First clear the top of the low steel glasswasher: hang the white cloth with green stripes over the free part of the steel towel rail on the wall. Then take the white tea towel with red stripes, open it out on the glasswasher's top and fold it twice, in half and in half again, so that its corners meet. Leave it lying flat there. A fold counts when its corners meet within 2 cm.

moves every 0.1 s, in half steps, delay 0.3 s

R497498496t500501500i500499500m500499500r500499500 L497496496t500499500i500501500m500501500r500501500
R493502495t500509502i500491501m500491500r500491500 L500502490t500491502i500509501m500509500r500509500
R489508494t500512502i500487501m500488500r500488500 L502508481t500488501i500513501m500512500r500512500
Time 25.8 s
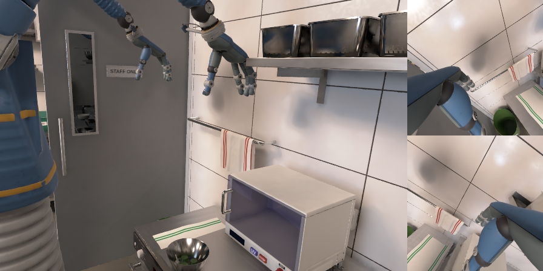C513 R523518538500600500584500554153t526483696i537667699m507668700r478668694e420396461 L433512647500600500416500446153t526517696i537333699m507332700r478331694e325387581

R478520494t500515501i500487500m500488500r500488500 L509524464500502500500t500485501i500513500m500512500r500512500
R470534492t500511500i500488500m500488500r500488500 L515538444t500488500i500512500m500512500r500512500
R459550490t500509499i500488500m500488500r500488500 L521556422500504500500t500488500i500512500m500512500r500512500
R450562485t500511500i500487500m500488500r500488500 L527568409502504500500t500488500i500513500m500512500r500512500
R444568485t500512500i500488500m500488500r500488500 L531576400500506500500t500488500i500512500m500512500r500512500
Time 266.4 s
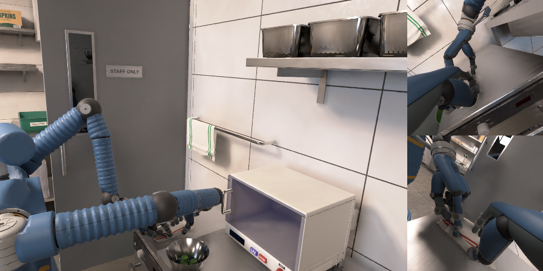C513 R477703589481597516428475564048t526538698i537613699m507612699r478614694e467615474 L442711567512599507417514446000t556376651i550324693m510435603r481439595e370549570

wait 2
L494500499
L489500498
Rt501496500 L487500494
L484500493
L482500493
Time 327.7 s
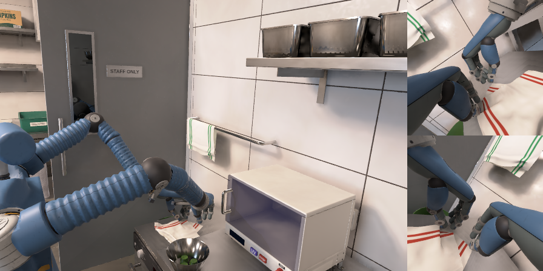C513 R505699606507595529520470593003t527560698i537590700m507590699r478591694e461584472 L479704617526596512413529460006t526441698i537409700m507409700r478409694e355574623

hold
R496498499
hold
hold
R495498497
hold
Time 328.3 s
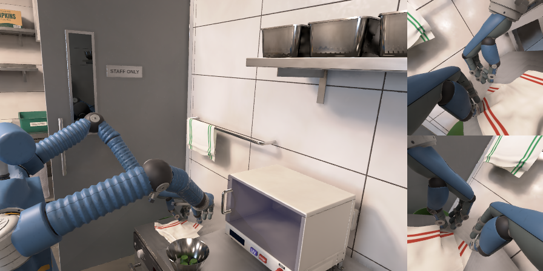C513 R504699606507595530520470593003t527560698i537590700m507590699r478591694e462585471 L479704617526596512413529460006t526441698i537409700m507409700r478409694e355574623

hold
L500488498t500504500
L497480496
L493466495
L485460495t500499500
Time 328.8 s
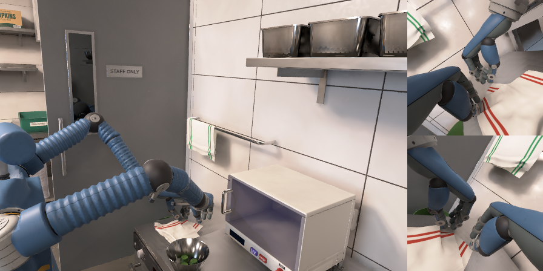C513 R504699606507595530520470593003t527560698i537590700m507590699r478591694e462585471 L479704617526596512413529460006t526442698i537409700m507409700r478409694e355573623

L468466492t500497500
L451480487t500497500
L449494488t500498500
L457498490
L475500495
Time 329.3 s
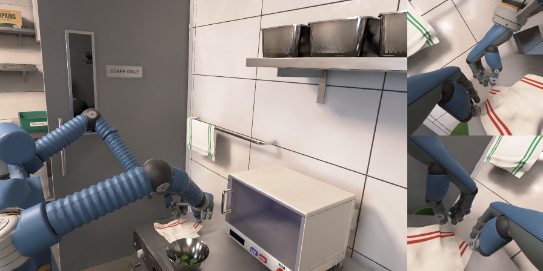C513 R504699606507595530520470593003t527560698i537590700m507590699r478591694e462585471 L474697616527595513413530460007t526442698i537409700m507409700r478409694e350568623

L489500496498500502500
hold
hold
hold
R497500496
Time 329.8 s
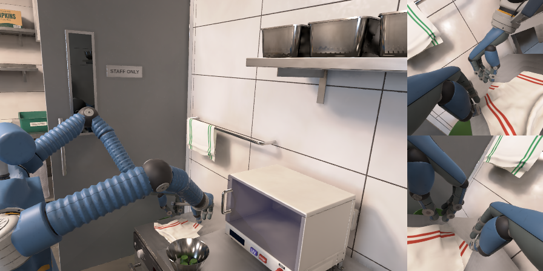C513 R504699606507595529520470593003t527560698i537590700m507590699r478591694e462585471 L468698615527596512413530460006t526441698i537409700m507409700r478409694e347567625

R499504496 L499504496
R499512496498500500500 L503514495
R500520498 L509526492
R498524500496502503500 L513530491
R500520498 L513528493
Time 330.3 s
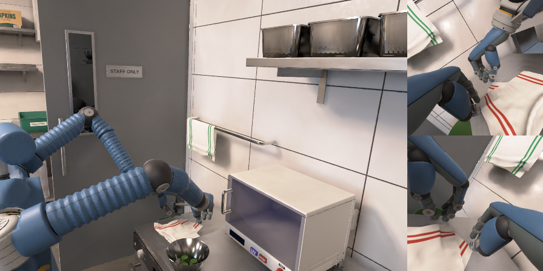C513 R504700606507595529520470593003t527560698i537590700m507590699r478591694e462585472 L469699615526596512413529460006t526441698i537409700m507409700r478409694e348567625

R500510498498502500500 L509520494
L504512497
R497502496 L499506496
hold
R499504496 L500502498
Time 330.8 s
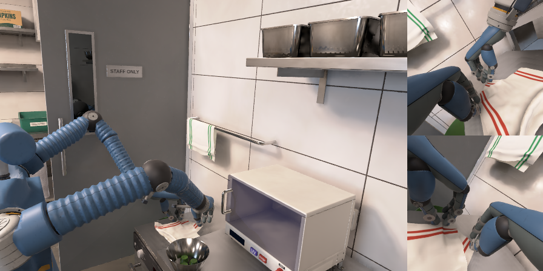C513 R504704606506596527521472594003t527560698i537590700m507590699r478591694e460586475 L471704614526596512413529460005t526440698i537409700m507409700r478409694e352572624

R499504496t500499500 Lt501502501
L500502498t501503501
hold
Rt499498501
Rt499497501 Lt501503501
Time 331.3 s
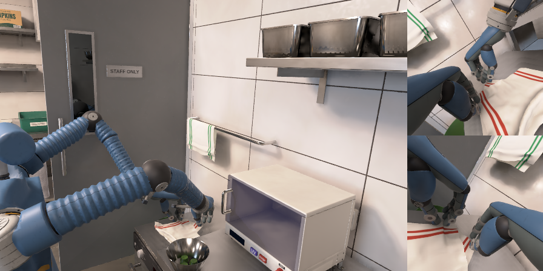C513 R504704606506596527521472594002t527561698i537590700m507590699r478591694e460587475 L471704614526596512413529460004t526440698i537409700m507409700r478409694e352572624

Lt501504501
hold
Rt499497501 Lt502504501
R500504490500502500500t499496501
R503504483500504500500 Lt502504501
R509502472500508500500
R511502465500510500500 Lt501505501
R513504461500512500500t499495501
R510504459500512500500
R510504459500512500500
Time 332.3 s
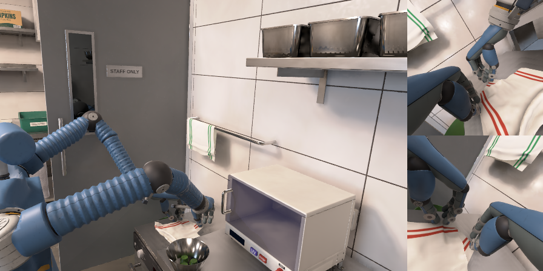C513 R506704603507596526525473593003t527561698i537590700m507590699r478591694e463587470 L471704614527596512413529460005t527440698i537409700m507409700r478409694e352572624

R510504459500512502500
R511506461500512502500
R511506461500514502500
R511506461500514500500 Lt501505502
R511506461498516500500
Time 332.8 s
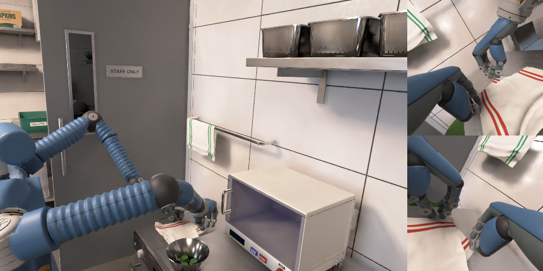C513 R509704595510596525534473590004t526559698i537590700m507590699r478591694e471594455 L471704614527596512413529460006t526441698i537409700m507409700r478409694e352572624

R513506461498516500500
R511506463498516502500
R510506467498514502500
R507506474498512500500
R503506485
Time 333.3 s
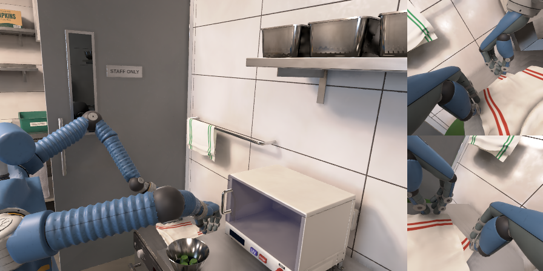C513 R512704587513596524546473585003t527560698i537590700m507590699r478591694e474599445 L471704614527596512413529460005t526441698i537409700m507409700r478409694e352572624

Rt498496501
R501504496498500500500t498495501
hold
hold
hold
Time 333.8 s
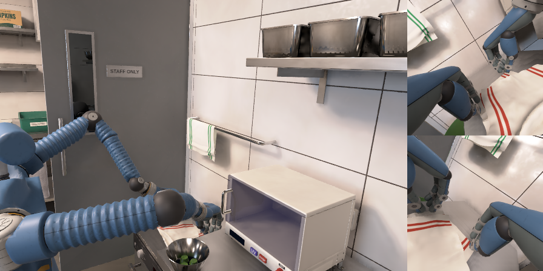C513 R514704584513597522550474582003t527561698i537590700m507590699r478591694e475599444 L471704614527596512413529460005t526441698i537409700m507409700r478409694e352572624

R499504494 Lt501506501
R500504492
R503504485t498494502
R508502480498498500500
R511502473498496500500
R513502471
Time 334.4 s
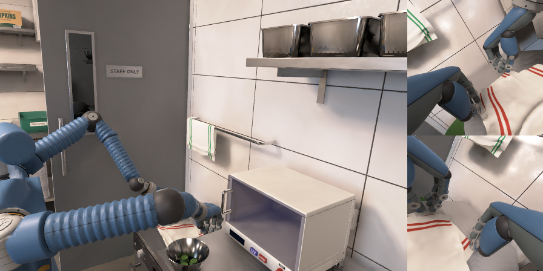C513 R514705583513597522550474582003t527561698i537590700m507590699r478591694e475599443 L471704614527596512413529460006t526441698i537409700m507409700r478409694e352572624

R512504469498498500500 Lt501505501
R512504469498498500500
R512504469
R509502474498498498500t498496500
R506502478498498500500
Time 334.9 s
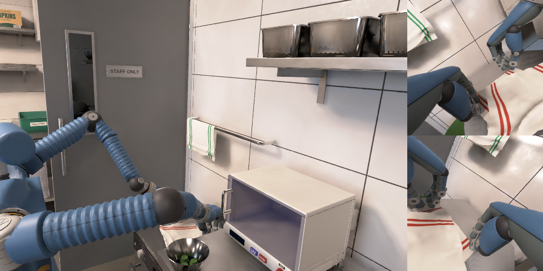C513 R516704578512597522549475584004t526559699i537590700m507590699r478591694e475596440 L471704614527596512413529460006t526441698i537409700m507409700r478409694e352572624

hold
Rt499497501
hold
Rt500497501
Rt500498501
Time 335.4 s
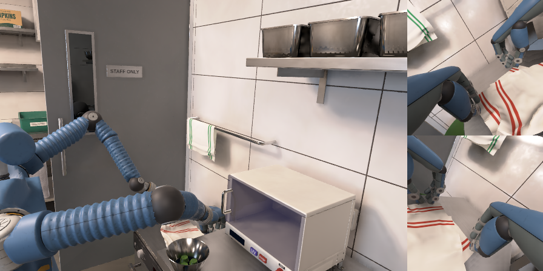C513 R518704574512597521547476585005t525559698i537590700m507590699r478591694e474594438 L471704614527596512413529460006t527441698i537409700m507409700r478409694e352572624

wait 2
R500496498t500498500 L498498498
R500490498t501498500 L498490498
R498480498498498498500 L500480498500504502500t501504502
R491472498496494501500t501496500i500504500m500504500r500504500 L502472498501510504500t500507501i500495500m500495500r500495500
R484476499494488501500t500490500i500512500m500512500r500512500 L508468500502518508500t499511500i500487500m500487500r500488500
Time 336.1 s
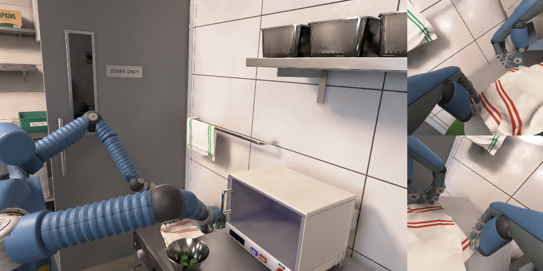C513 R518704574512597521548476585005t526559698i537590700m507590699r478591694e474593438 L471704613526596512413529460007t527442698i537409700m507409700r478409694e352571624

R488476500492486502500t500489500i500513500m500513500r500512500 L513472502500524510500t499508499r500488500
R492484500490486502500r500509500 L516480501500526510500
R500480498492486500500i500504500e400394663 L515486501500526508500t500500499
R499484496492486500500e404424652 L514490499500526508500
R495486495490486500500e420460630 L516492501500530510500
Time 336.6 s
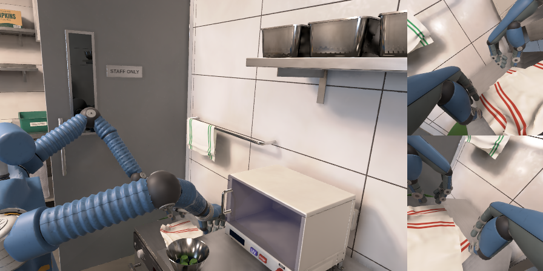C513 R516700574509598518541479589028t526547698i537601700m507602699r478602694e466577449 L473700613522597509407524471031t526454699i537397700m507397700r478397694e351565620

R487496496484482501500e430484622 L524492497500534512500
R487498496482478502500e442502607 L527492501501538514500
R485498497482478504500e452514595 L526490499501540514500
R485498497484478503500e465526580 L526492499501542514500
R485496499484478503500 L526492497500540512500
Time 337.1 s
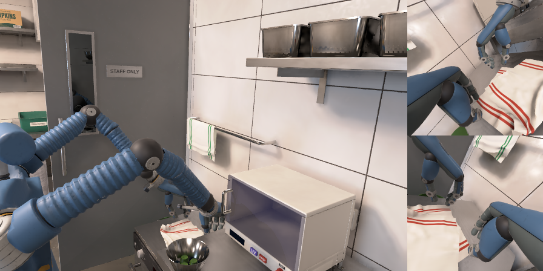C513 R516698574505599514528485595032t526546698i537604700m507604699r478605694e451565473 L477699613514599504401515495032t526454698i537396700m507396700r478396694e356562614

R487496498486478501500 L524492497500536512500
R487498498488480502500 L522492498502532510500
R491498498490484502500 L516494497502526508500
R493498497494490501500 L510496498501518506500
R495498497496494501500 L504496497
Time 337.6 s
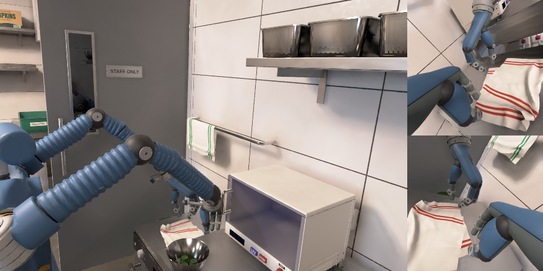C513 R513697573501600503510497599032t526546698i537604700m507604699r478605694e444567485 L483698613503600500404502528032t526454698i537396700m507396700r478396694e366567606

hold
hold
R498496498
hold
hold
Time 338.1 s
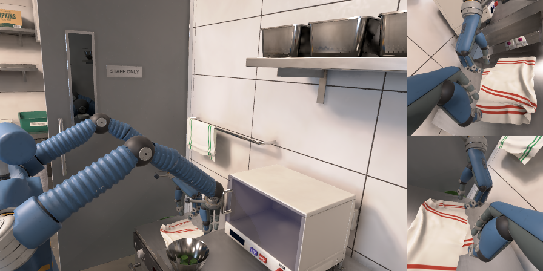C513 R512697573500600499503501600032t526546698i537604700m507604699r478605694e444569487 L485697613499600501408498538032t526454698i537396700m507396700r478396694e369570605

hold
hold
R500496500
hold
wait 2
R498502500t500498500i500502500m500502500r500502500 L500502500t500502500i500498500m500498500r500498500
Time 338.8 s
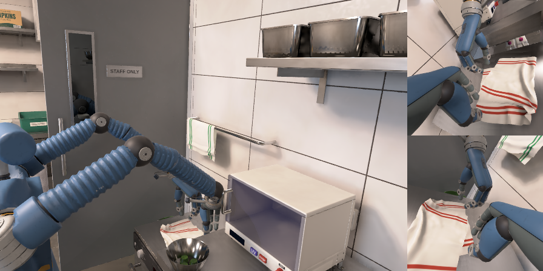C513 R513697573500600499503501600032t526546698i537604700m507604699r478605694e444569487 L485697613499600501407499538032t526454698i537396700m507396700r478396694e369570605

R499508504 L502510500
R500518510 L506520499
R500524512500502500500m500501500 L506526499500502498500
R498524513 L506522499
R498520509 L504514501
L502506500
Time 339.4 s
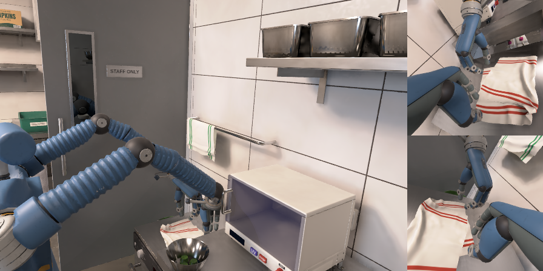C513 R513699574500600499503501600035t526544698i537606700m507605699r478607694e445572488 L486700613499600500407499538035t526456698i537395700m507395700r478394694e370573606

hold
hold
hold
hold
R498502498 L498500498
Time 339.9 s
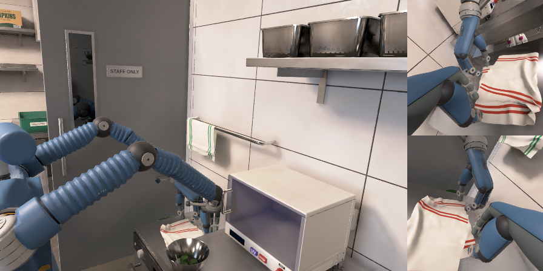C513 R513703576500600499504501600035t526544698i537606700m507606699r478607694e445574489 L487703613500600500408500539035t526456698i537394700m507394700r478394694e371576607

R500508498 L496504499
R500514498502500500500 L496508499500498500500
R500516498 L496508499
R497514496 L498508498
R497510496 L498506498
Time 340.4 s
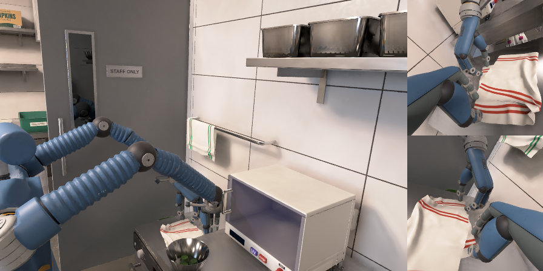C513 R513705576500600499504501600035t526544698i537606700m507606699r478607694e446575489 L487704613500600500408500538035t526456698i537394700m507394700r478394694e371576607

R497508496 L498506500
L498506500
R496506499t500499500 L498506498
R495504497
Rt500499499
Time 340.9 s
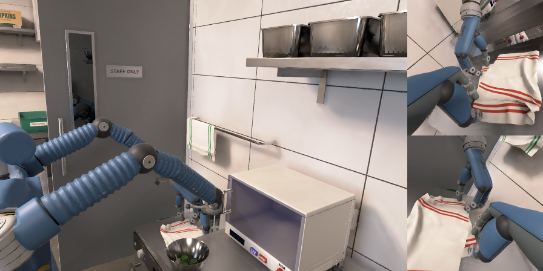C513 R513706576500600500504500600035t526544698i537605700m507606699r478607694e447576489 L487706613500600500407500538035t526456698i537395699m507394700r478394694e371577608

Ri500501500 Li500499501
hold
Li500498501
Rt500501500i500499500m500499500r500494500
Rt501505499i500497499m500498499
Rt501513497i500492498m500496498 Lt500495500i500505500m500505500r500506500
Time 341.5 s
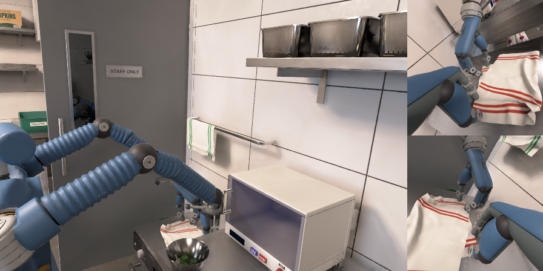C513 R513706576500600500504500600036t526543697i537605699m507606699r478607694e447576488 L487706613500600500407500538035t526456698i537396700m507394700r478394694e371577608

Rt502522494i500487497m500494498
R498502498t502524493i500487496m500493498 Lt500495500i500506500m500506500r500506500
Rt502517495i500489497m500494499r500499500 L494506499t500496500i500501500m500506500r500506500
R499500496t501510497i500492498m500495499r500497500 L494504499t500496500m500506500r500506500
R497500496m500496500r500496500 Lt500496500m500506500r500506500
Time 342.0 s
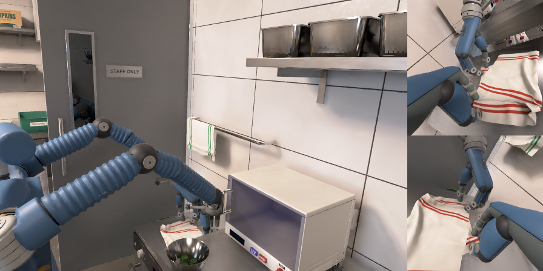C513 R513706576500600500504500600011t528561693i537596697m507600697r478601694e447577488 L487705613500600500407501538027t526452698i537398700m507399700r478399694e371577608

R498502498t501508498i499492498m500496500r500496500 Lt500496500m500506500r500506500
Rt501509498i499491498m500496500r500496500 L496506499t500496500m500506500r500506500
R497504496i499490498r500496500 Lt500496500m500506500r500506500
Rt501511497i500490498m500497500r500496500 Lt500496500m500506500r500506500
Rt502512496i500489497m500496500r500496500 Lt500496500m500506500r500506500
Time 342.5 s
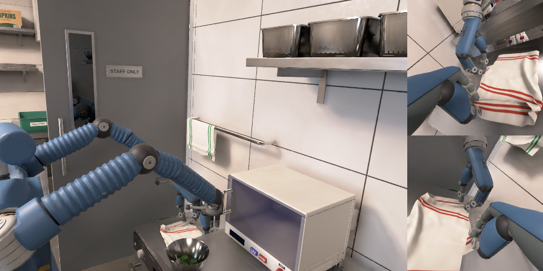C513 R513706576500600500504500600000t528569692i537590697m507592697r478596694e447577488 L487705613500600500407500538015t527445698i537399700m507409700r478409694e371577608

Rt502511497i500490497r500497500 Lt499496500m500506500r500506499
Rt502511496i499489496m500496499r500497500 Lt499495500
R497504496i499488496r500497500 Lt500495500m500503499
Rt502513495i499487496m500497499 Lt500495500r500501500
Lt500495500
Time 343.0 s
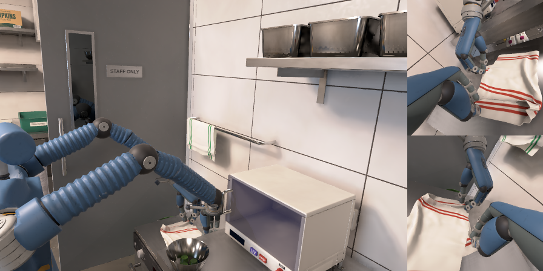C513 R513706576500600500504500600000t527572692i537588697m507587697r478590694e447577488 L487705613500600500407500538005t526440698i537399700m507418700r478418694e371578608

Rr500499500 Lt500494500
R499504496t503514495i500486495m500498500r500499500 Lt500498499i500502499r500496500
Lt501487495i500509498m500505498r500497500
Rm500497499r500499500 L497506496t502476491i499515496m501508496
Rt503515494i499485495r500498500 Lt503469488i499517495m501510495
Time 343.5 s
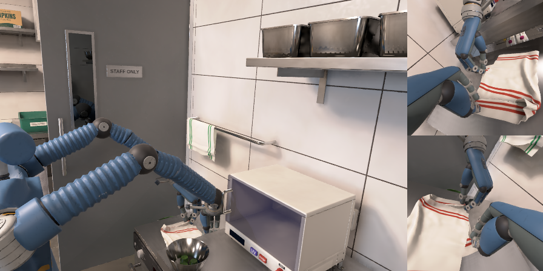C513 R513706576500600500504500600000t526572693i536588698m507585696r478587694e447577488 L487705613500600500407500538001t527435699i537398700m507418700r478419693e371577608

Lt502474489
hold
Rt503516494m501497499
hold
Ri499485494
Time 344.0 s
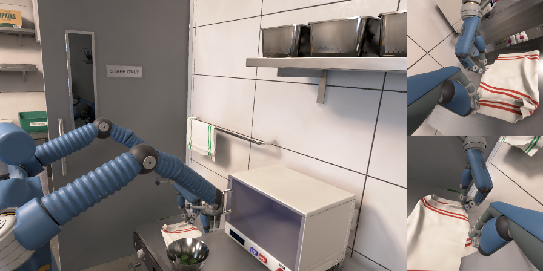C513 R513706576500600500504500600000t526572693i537588699m507584696r478585694e447577488 L487706613500600500407500538000t528428696i537404699m507420700r478417693e371578608

Rm500497499r500499500
hold
R497498496i499484494 L496498499
R500488498t503517493 L498486500
R502472500 L500470502
R504452501m500497499 L505450503
R505442503 L505442503
R502450502t500490505i500498501m500501503r500497500 L504450501
R502472502t500492505i500497501m500499503 L500472500
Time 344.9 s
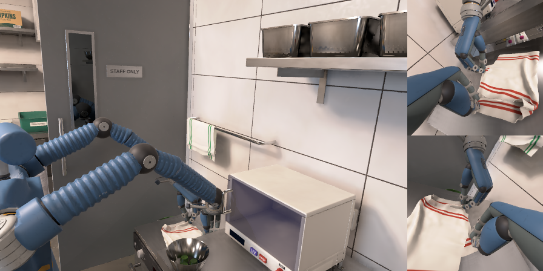C513 R514704577500600500504500600000t526572693i537588699m507584697r478584694e446575488 L487703613500600500407500538000t528428696i537404699m507420699r478417693e371575607

R500488500t500495503i500495500m500498501r500497500 L500490500
Rt501504499i500494498m500498499r500503500
Rt502515495i499490496m500496498
Rt502517494i499489496
R495496497500502500500t502514496i499491497m500498499
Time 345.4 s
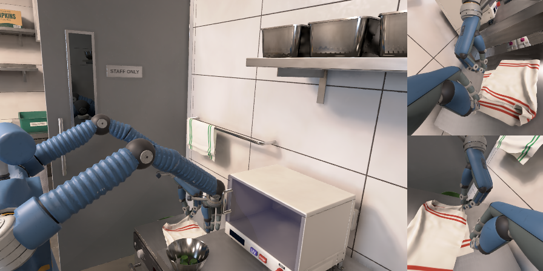C513 R514696577500600500504500600000t526564698i537585700m507583700r478581694e445572488 L488696614500600500407500538000t528428696i537404699m507420699r478417693e370572605

R495500497500508500500t502503498i500499499m500505500r500506500
R495502497500516500500t501488500i501512500m500507498r500511500
R495504495500526500500t500481501i501517500m500515501r501511499
R493506493500534500500t500482502m500516502r500512500
R492506491500538498500t500490501i500508500m500512502
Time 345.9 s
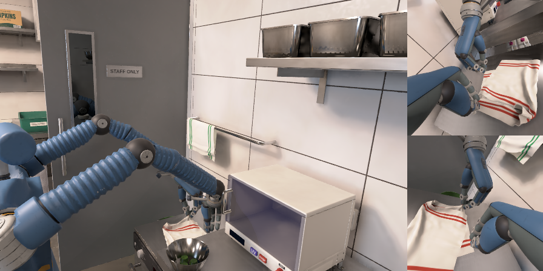C513 R514697577500600500507500600000t526567697i537586700m507584698r478588694e444571488 L488696614500600500407500538000t528428696i537404699m507420699r478417693e370572605

R490506492500540498500
R493506493500538500500
R493506493500538500500i499499500
R492508491498538500500
R492508491498538498500i500499500e451508553
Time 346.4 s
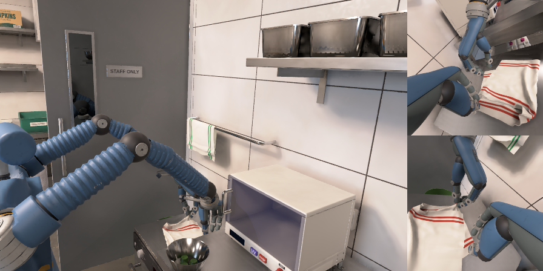C513 R513699576500600500535500594028t526548698i538603700m507602700r478602694e438564490 L488696614500600500407500538000t528428696i537404699m507420699r478417693e370572605

R490508492498538498500
R493506493500536498500
R495504493500530498500e459520549
R496504493498520500500e469522541
R497502495498510500500e482524532
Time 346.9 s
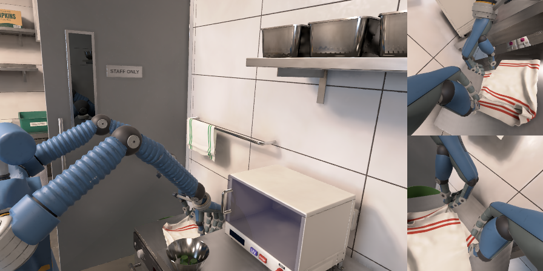C513 R511701575500600500562500579028t526547698i537602700m507602700r478602694e428562497 L488696614500600500407499538000t528428696i537404699m507420699r478417693e370573605

hold
hold
hold
hold
hold
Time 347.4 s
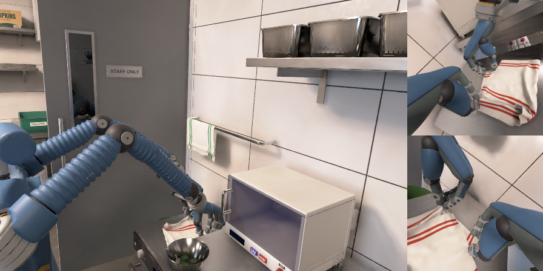C513 R511702574499600499571501570028t526547698i537602700m507602700r478602694e424562501 L488696614500600500407500538000t528428696i537404699m507420699r478417693e370573605

hold
hold
R499498496
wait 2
R499500496
R499508496
R499516496
R499522496
R501520496502502500500
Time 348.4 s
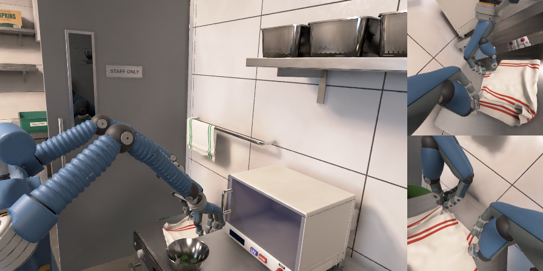C513 R511703574500600499571501571028t526547698i537602700m507602700r478602694e424562501 L488696614500600500407500538000t528428696i537404699m507420699r478417693e370572605

R501514496
R499512494t500501500
R497510496
R497506496
Ri500501500
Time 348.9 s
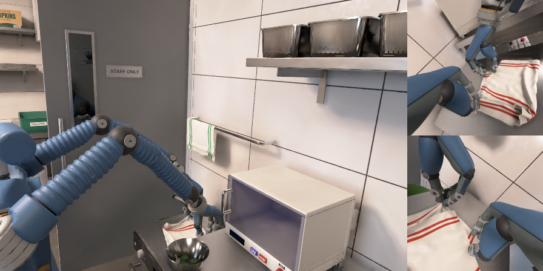C513 R512706574499600500572501570028t527547698i537601700m507602700r478602694e427564500 L488696614500600500407500538000t528428696i537404699m507420699r478417693e370573605

hold
hold
R495506495t500494500i499507500m500507500r500506500
R493506493t500484500i499518500m500517500r500514500
R492506491t500472500i499528500m501524499r501515500
R490504490t500468499i500529499m501528498r500516500
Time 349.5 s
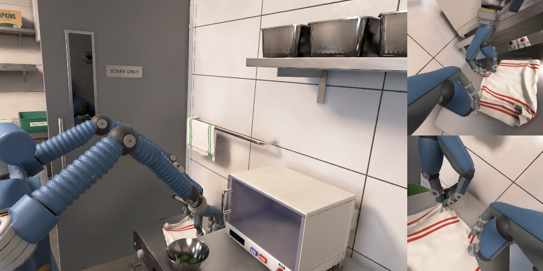C513 R512706574499600500572501570029t527548698i537603699m507603700r478604694e427564500 L488696614500600500407500538000t528428696i537404699m507420699r478417693e370573605

R490504490t500472499i500524499m500515500r500512500
R492504489t500482499i501505500m499501501
R492502491t500492500i501494501m499494501
R492502489t500499500i500490501m500493501
R490502490t500504501i500493501m500495501r500501500
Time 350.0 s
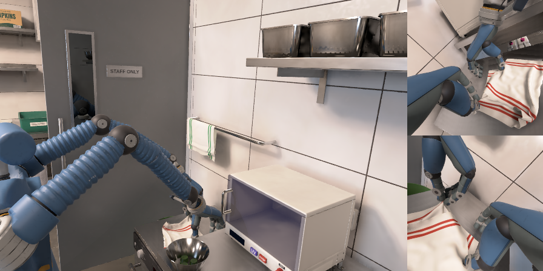C513 R510706573500600500572500570098t526511697i536638699m507633699r478626694e428563498 L488696614500600500407500538000t528428696i537404699m507420699r478417693e370573605

R492504489t500506501
R490504490t500507501i500497500m500498500
R492504489t500508501
R492504489t500508501i500498500
R492504489t500508500i500498500m500501500
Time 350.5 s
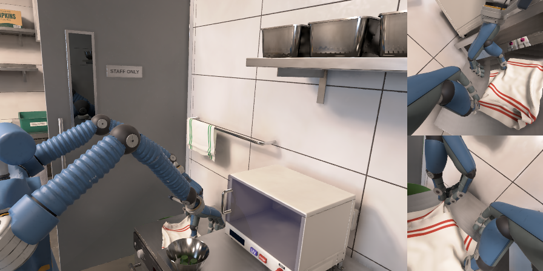C513 R509706572500600500572500570087t527514698i537628700m507625700r478628694e430561495 L488696614500600500407500538000t528428696i537404699m507420699r478417693e370573605

R492504491t499507500
R490506492t499506500
R492504491i500499500m500501500
R492504491
R495506493
